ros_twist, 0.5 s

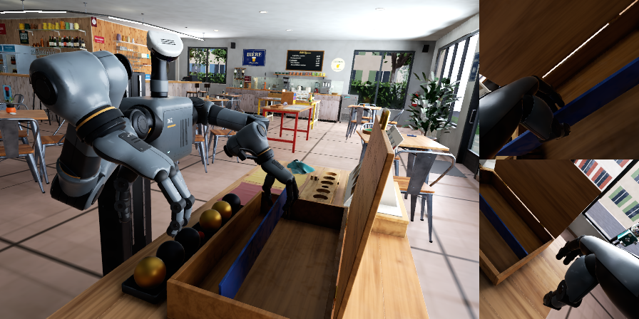R 419 -641 284, 0 0 -100, 98 18 0, 69, tips 16 4 124, 27 89 125, 6 90 124, -16 90 121. L 544 -150 132, 0 0 -100, -99 10 0, 31, tips 17 -23 124, 26 -71 125, 6 -70 125, -15 -71 121. Base. Camera 658 -1013 495, -26 93 -26, 96 29 6

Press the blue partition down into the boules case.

right_twist: {linear: {x: 0.000, y: 0.000, z: 0.000}, angular: {x: 0.00, y: 0.00, z: 0.00}}
right_gripper: {position: 0.069}
right_thumb: {thumb_x: 0.000, thumb_y: 0.000, thumb_z: 0.000}
right_index: {index_x: 0.000, index_y: 0.000, index_z: 0.000}
right_middle: {middle_x: 0.000, middle_y: 0.000, middle_z: 0.000}
right_ring: {ring_x: 0.000, ring_y: 0.000, ring_z: 0.000}
left_twist: {linear: {x: 0.016, y: 0.145, z: 0.010}, angular: {x: 0.00, y: 0.00, z: 0.00}}
left_gripper: {position: 0.028}
left_thumb: {thumb_x: 0.000, thumb_y: -0.002, thumb_z: 0.000}
left_index: {index_x: 0.001, index_y: 0.003, index_z: 0.001}
left_middle: {middle_x: 0.000, middle_y: 0.000, middle_z: 0.000}
left_ring: {ring_x: 0.000, ring_y: 0.002, ring_z: 0.000}
cmd_vel: {linear: {x: 0.000, y: 0.000}, angular: {z: 0.000}}
